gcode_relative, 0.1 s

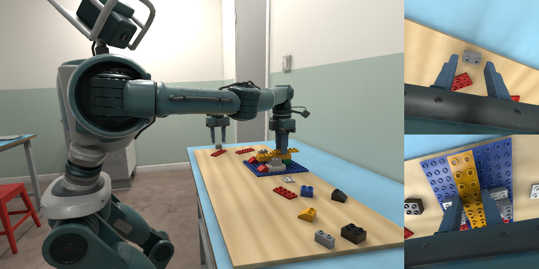R 616 -80 80, 0 0 -100, -20 -98 0, 31. L 509 265 57, 0 0 -100, 100 -7 0, 43. Base. Camera 56 -759 325, 33 92 -21, 94 -35 -5

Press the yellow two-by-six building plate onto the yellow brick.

T1 G91 G1 X0.3 Y-0.8 Z-7.6 A0.0 B0.0 C0.0 S0.4
